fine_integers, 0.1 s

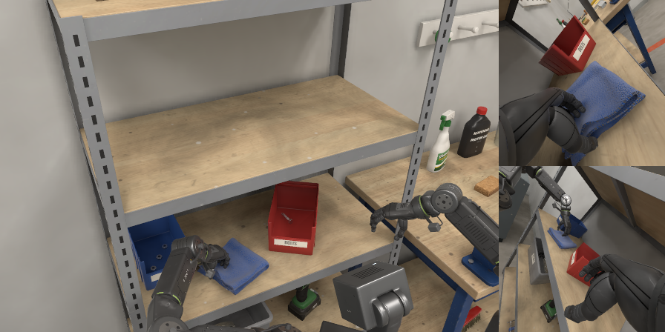R 450 25 1125, 1 21 -98, 4 98 21, 53, tips 12 6 104, 17 72 105, 3 72 105, -10 72 102, -23 74 92. L 289 484 973, 9 7 -99, -93 37 -6, 44, tips 12 -11 104, 18 -68 105, 3 -67 106, -11 -68 102, -23 -70 92. Camera -602 44 2010, 78 29 -55, 34 -94 -1
44970,2529,112460,586,31147,3331,5287,1243,640,10418,1750,7182,10510,312,7193,10500,-1021,7208,10202,-2291,7441,9184,28928,48392,97297,-17066,24958,99,4422,1249,-1059,10431,1774,-6764,10536,320,-6718,10553,-1071,-6804,10233,-2347,-6988,9172

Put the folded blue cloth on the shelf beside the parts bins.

44987,2546,112451,587,31148,3338,5283,1249,625,10417,1749,7193,10510,312,7250,10500,-1019,7220,10203,-2263,7418,9177,29104,48387,97188,-17061,24964,110,3747,1249,-1559,10431,1775,-6264,10536,320,-6218,10553,-1071,-6304,10233,-2347,-6488,9172
